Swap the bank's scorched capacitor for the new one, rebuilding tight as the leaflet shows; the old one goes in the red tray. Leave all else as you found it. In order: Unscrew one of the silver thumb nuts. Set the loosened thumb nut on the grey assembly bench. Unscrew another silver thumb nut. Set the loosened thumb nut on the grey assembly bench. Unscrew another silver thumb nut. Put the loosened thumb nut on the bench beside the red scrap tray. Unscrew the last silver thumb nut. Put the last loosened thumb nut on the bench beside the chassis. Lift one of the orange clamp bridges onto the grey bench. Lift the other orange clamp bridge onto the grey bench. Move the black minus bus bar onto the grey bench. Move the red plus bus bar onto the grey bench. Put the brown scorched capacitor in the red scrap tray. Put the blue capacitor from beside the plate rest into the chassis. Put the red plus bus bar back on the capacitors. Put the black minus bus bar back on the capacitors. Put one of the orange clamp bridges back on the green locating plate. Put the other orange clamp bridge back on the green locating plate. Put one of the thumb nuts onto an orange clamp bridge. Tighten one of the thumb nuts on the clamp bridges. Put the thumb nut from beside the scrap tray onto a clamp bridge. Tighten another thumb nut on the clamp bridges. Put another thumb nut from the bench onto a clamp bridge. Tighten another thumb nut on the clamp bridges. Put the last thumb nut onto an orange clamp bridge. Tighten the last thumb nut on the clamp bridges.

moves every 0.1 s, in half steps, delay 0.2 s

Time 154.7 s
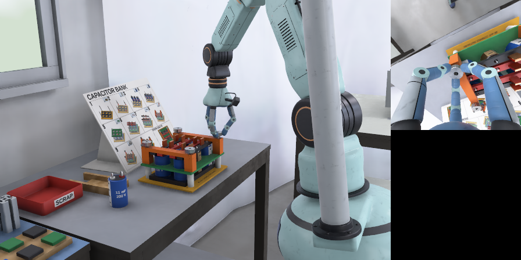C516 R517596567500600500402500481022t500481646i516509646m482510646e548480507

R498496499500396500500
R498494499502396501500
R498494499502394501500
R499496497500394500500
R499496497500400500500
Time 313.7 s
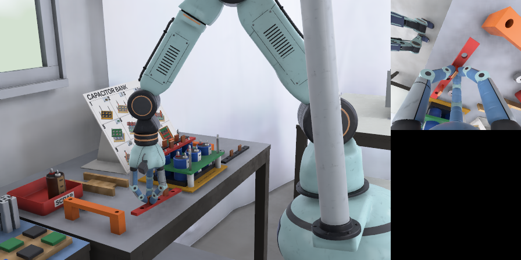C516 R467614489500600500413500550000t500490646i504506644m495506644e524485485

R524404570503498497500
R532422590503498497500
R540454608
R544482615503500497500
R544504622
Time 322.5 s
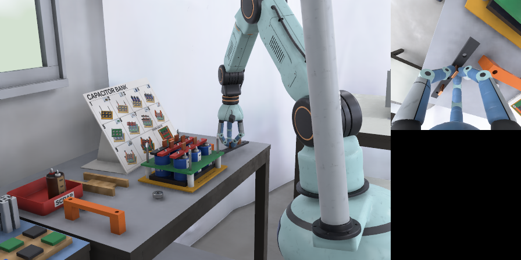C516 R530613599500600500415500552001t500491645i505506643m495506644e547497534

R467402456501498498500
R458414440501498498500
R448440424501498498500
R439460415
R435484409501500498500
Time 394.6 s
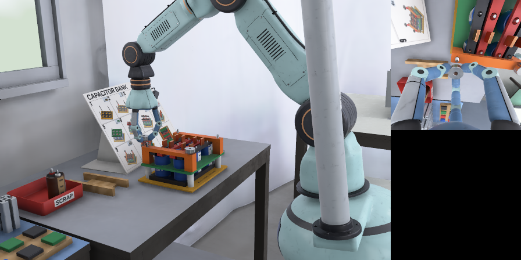C516 R459592547500600499563499422022t500480646i517511646m484509646e524491505

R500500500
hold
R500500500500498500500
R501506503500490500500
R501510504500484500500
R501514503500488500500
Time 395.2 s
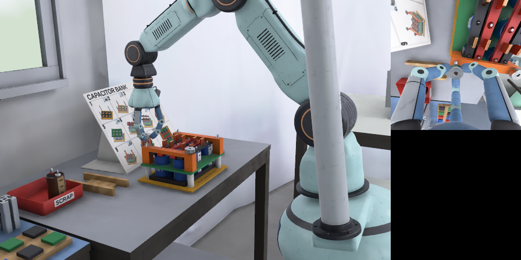C516 R460591548500600500564499423022t500480646i517511646m484509646e525490506

R500516500
R500516500
R500512500
R500508500
Rm525487484
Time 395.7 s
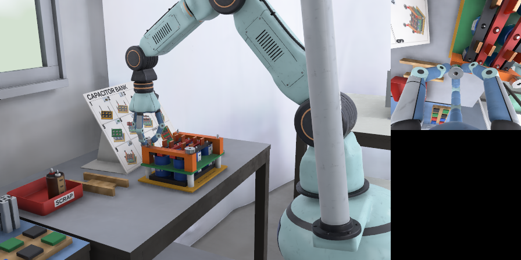C516 R460595549500600500570499429022t500480646i517511646m484509646e524492507

hold
hold
R500500500500550500500
R500500500500600500500
R502500501500616500500
R502500501500616500500
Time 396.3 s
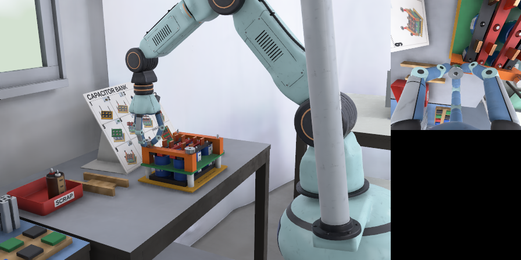C516 R460596549500600500558500419022t500480646i517510646m485510646e523492507

R502500501501618498500
R502500501499618497500
R502500501498618499500
R503500499500618500500
R501500498500618500500
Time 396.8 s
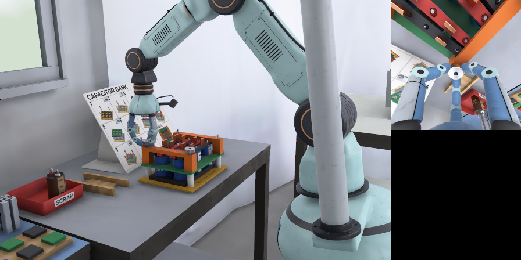C516 R460596549501600500453500412022t500480646i517510646m484510646e523492507

R501500498500618500500
R501500498498618499500
R501500498498618499500
R501500498498618499500
R501500498501618498500i475486484m524485484
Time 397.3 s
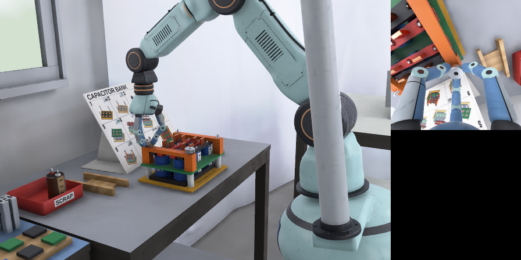C516 R460596549500600500400500504022t500480646i517510646m484510646e524492507

R501500498501618498500
R499500497500618500500
R499500497500618500500
R499500497500618500500
R498500499500620500500
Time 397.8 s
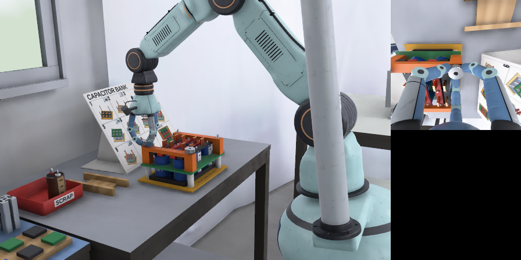C516 R461596549500600500461500592022t500480646i517511646m484510646e524492507

R498500499500618500500
R498500499500618500500
R498500499500618500500
R498500499500620500500
R500500500500620500500t499515492i480489489m519489489
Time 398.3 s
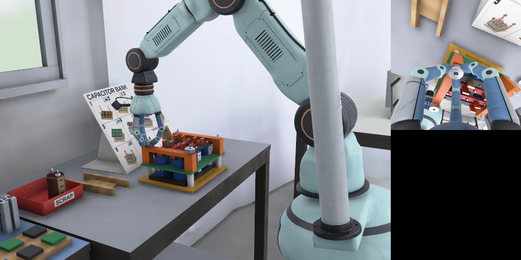C516 R461596549500600500566500575022t500480646i517511646m484510646e523492507

R500500500500618500500t500505498i493496497m507496497
R500500500500610500500t500499500i501501500m499500500
R500500500500566500500t500497500i503502500m497501500
R500502500500522500500t500496500i503502500m496502500
hold
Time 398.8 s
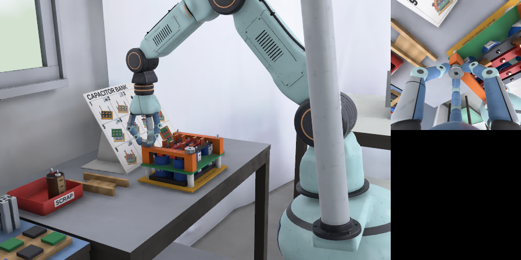C516 R460596549500600500597500475025t500479646i518511646m483511646e524492507

R500500500t500499500i502501500m497502500
R500500500500492500500t500499500i502501500m497501500
R500500500500450500500t500498500
R500500500500406500500i502500500
R500500500500388500500
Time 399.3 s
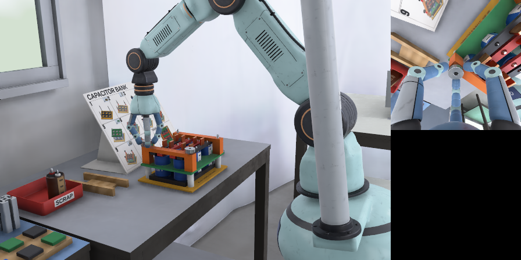C516 R460597549500600500595500468033t500475646i521513646m479513646e524492507

R500500500500382500500
R500500500500382500500m499500500
R500500500500384500500
R499500502499382502500
R499498502499382502500
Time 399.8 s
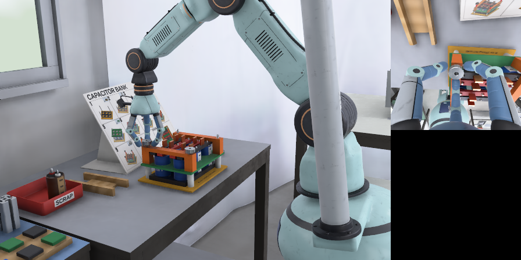C516 R461597549500600500577500563036t500474646i523513646m477513646e523492507

R500498500502384501500
R500500500502382501500
R500500500500382500500
R500500500500384500500
R500500500500382500500
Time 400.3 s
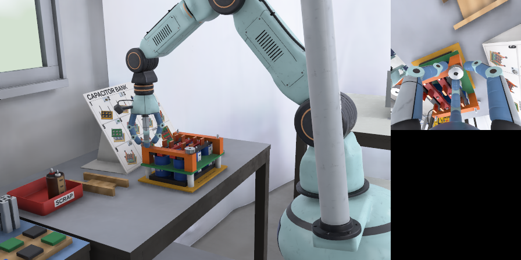C516 R460596549500600500476500597037t500474646i523513646m477513646e524492507

R500500500500384500500
R500500500500382500500
R500500500500384500500
R500500500500382500500
R500500500500382500500
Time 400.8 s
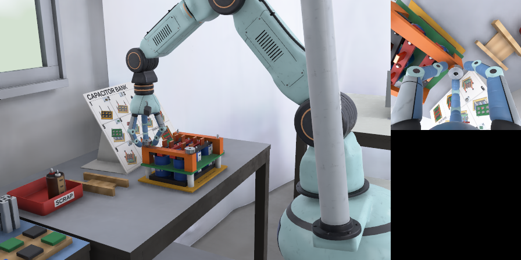C516 R460596549500600500402500520037t500474646i523513646m477513646e524492507

R500500500500384500500
R500500500500382500500
R500500500500382500500
R500500500499382502500
R500500500499382502500
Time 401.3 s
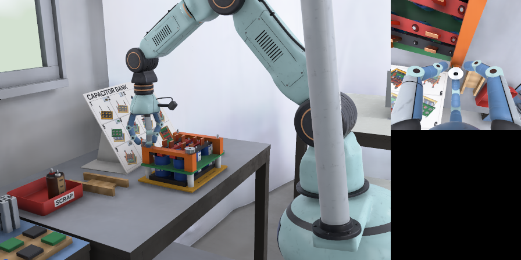C516 R460596549500600500439500421037t500474646i523513646m477513646e523492507

R500500500502384501500t500503500i496498500m504498500
R500500500502384501500
R500498500500392500500t500503500
R500498500500432500500t500503500i496498500m504498500
R500500500500476500500t500503500i496498500m504498500
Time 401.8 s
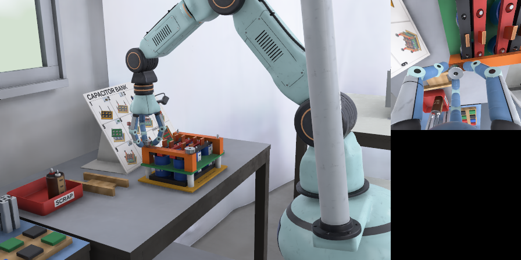C516 R460596549500600500545500411032t500476646i521512646m479512646e523492507

Rt500503500
Rt500499501i499499500m501500500
R500500500500508500500t500507497i490494495m510494495
R500502500500550500500t500515493i480488488m520489488
R500502500500594500500t500520490i474485483m526485483
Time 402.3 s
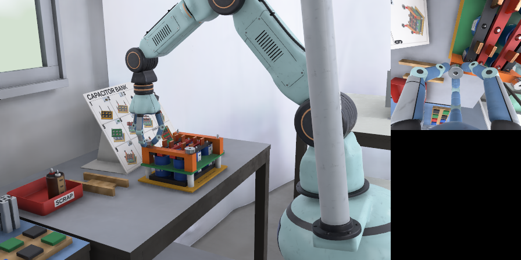C516 R460596549501600500570499428026t500478646i518511647m482510647e523492507

R500500500500614500500t500519490
R500500500500616500500i475487484
R500500500500618500500
R500500500500618500500m523485484
R500500500501618498500
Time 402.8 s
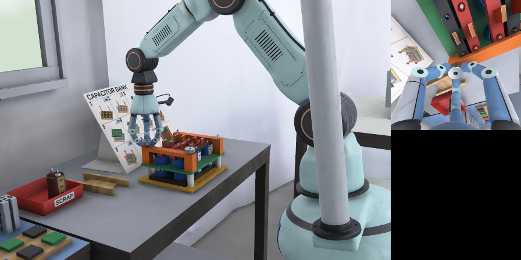C516 R460596549500600500495500400022t500480645i517509646m484510646e524492507

R500500500499618497500
R500500500498618499500
R502500501500618500500
R502500501500618500500
R500500500500618500500
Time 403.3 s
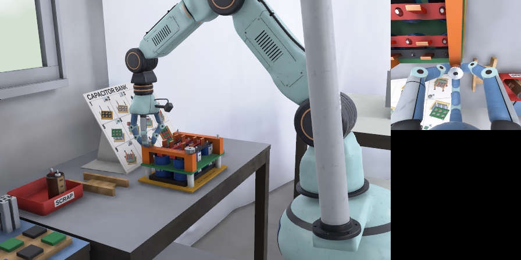C516 R460596549501600499408500461022t500480645i517509646m483509645e523492507

R501498498500618500500
R501500498500616500500
R501500498498618499500
R501498498498616499500
R500500500501618498500
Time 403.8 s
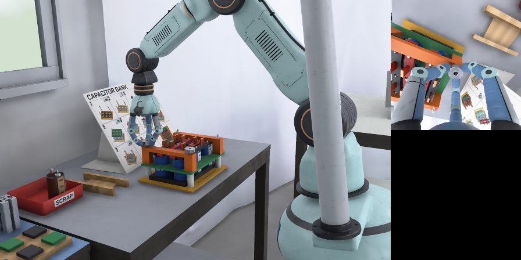C516 R460597549500600500426500567022t500480645i517509646m483509645e524492507

R501500498501618498500
R501498498500616500500i475488484m523485485
R501500498500618500500
R501500498500618500500
R500500500500616500500
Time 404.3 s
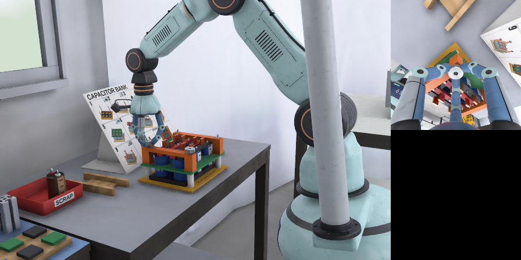C516 R461597549500600500528500596022t500480645i517509646m484510645e523492507

R500500500500618500500
R500500500500618500500t500514493i480490489m518489489
R498500499500618500500t500505498i493496497m507496497
R498500499500610500500t500499500i501500500m499501500
R500500500500570500500t500497500i503501500m498501500
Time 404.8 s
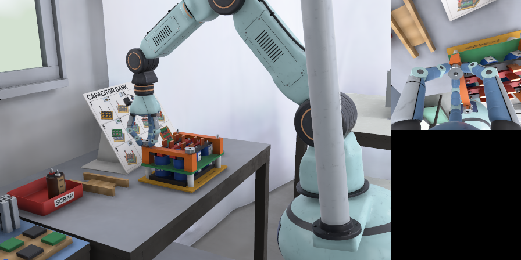C516 R461597549500600500599500517023t500480645i516510646m483509646e524492507

R500500500t500496500i503502500m497501500
hold
Rt500499500
R500500500500492500500t500499500i502501500m498501500
R500500500500450500500i502501500m497501500
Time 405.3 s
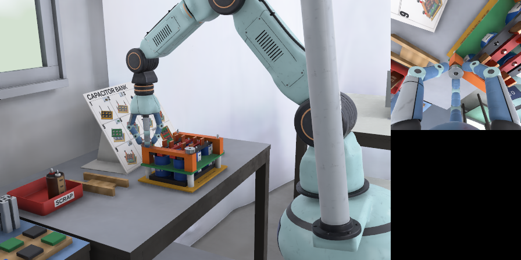C516 R460597549500600500593500464031t500476645i520511646m480511646e524492507

R500500500500406500500t500498501m498501501
R500500500500386500500m498501501
R500500500500382500500i501501501
R500500500500384500500
R500500500499384502500
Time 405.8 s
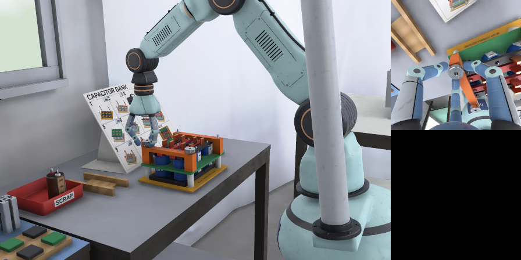C516 R460597549500600500597500523036t500474646i522513646m477513647e523492507

R500500500499382502500
R500500500500380500500
R500500500500380500500
R500500500499382502500
R500500500499384502500
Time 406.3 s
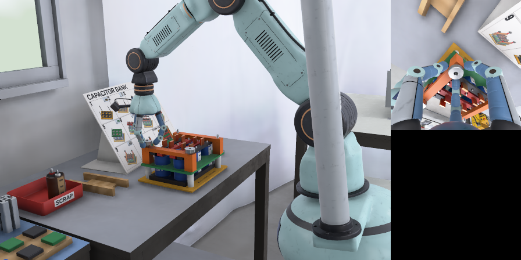C516 R460597549500600500522500598037t500474646i523514647m477513647e523492507

R500500500502382501500
R500500500502382501500
R500500500500384500500
R500500500500382500500
R500500500500382500500
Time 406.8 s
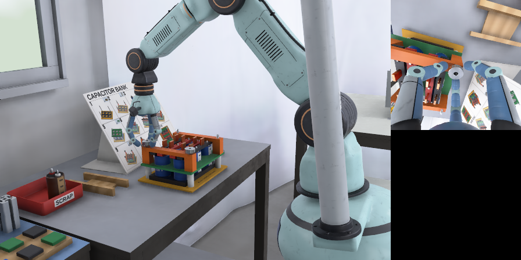C516 R460597549500600500421500562037t500474646i523514647m477513647e524492507

R500500500500382500500
R500500500500382500500
R500500500500382500500
R500500500500382500500
R500500500499380502500
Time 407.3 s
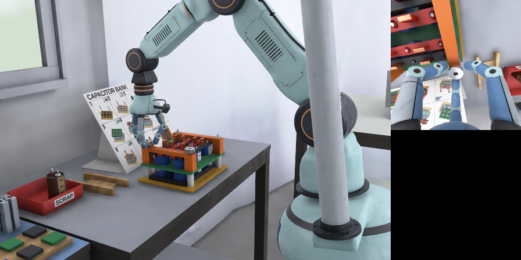C516 R460596549500600500410500456037t500474646i523514647m477513647e523492507

R500500500501384503500
R500500500502382501500
R500500500500382500500t500505500i495497500m505498500
R500500500500382500500
R500500500500392500500t500505500i495497499m505497499
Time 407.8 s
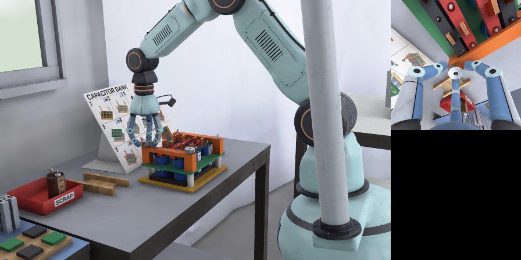C516 R461596549500600500502500400037t500474646i523514647m477513647e524492507

R500500500500434500500t500505500i495497499m505497499
R500500500499478502500t500499500i495497500m505497500
Rt500504498i495497498m505498498
R500500500500500500500t500512494i486491492m515492492
R500500500500508500500t500520490i477486484m523487484
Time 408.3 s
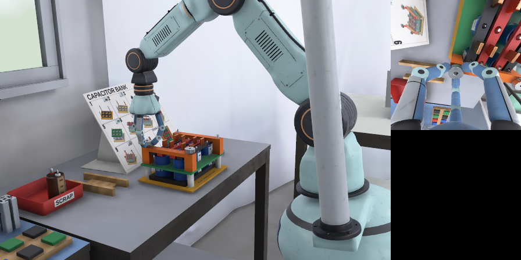C516 R460596549500600499570499428026t500479647i518511647m482510647e523492507

R500500500500550500500t500521489i475485483m526486483
R500500500501594498500m525486484
R500498500501614498500
R500498500500618500500t500520490m524486484
R500498500500618500500
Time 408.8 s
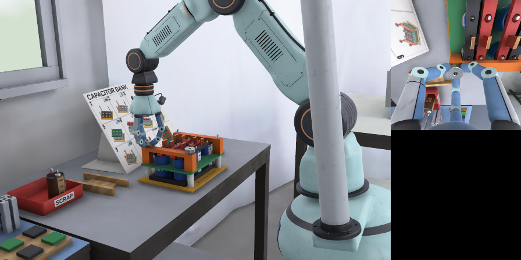C516 R460597549500600500539499408022t500480646i517509646m484509646e523492507

R500498500501616498500
R500500500499616497500
R500498500498618499500
R502498501500618500500
R502500501500618500500
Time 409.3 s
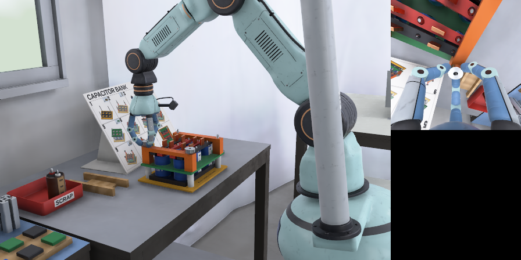C516 R460597549501600500434500425022t500480646i517509646m484509646e523492507

R501498498500616500500
R501498498498618499500
R500500500498618499500
R501498498501616498500
R501498498501616498500
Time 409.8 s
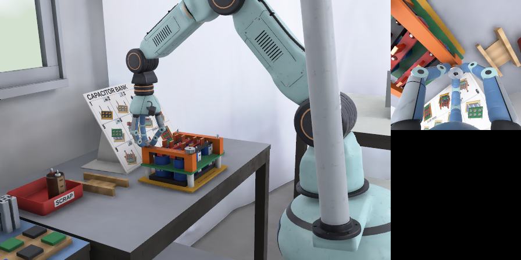C516 R460597549500600499404500528022t500480646i517510646m484510646e523492507

R500500500500618500500
R500498500500616500500
R501498498498616499500
R501500498498620499500
R500498500500620500500
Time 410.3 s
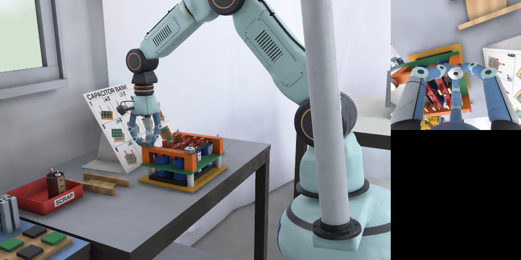C516 R460597549500600500483500598022t500480646i517510646m484510646e523492507

R500498500500618500500
R500500500500618500500
R498498499501616498500
R498498499499616497500t500515493i480489488m518488489
R500500500500618500500t500505498i493496497m507496497
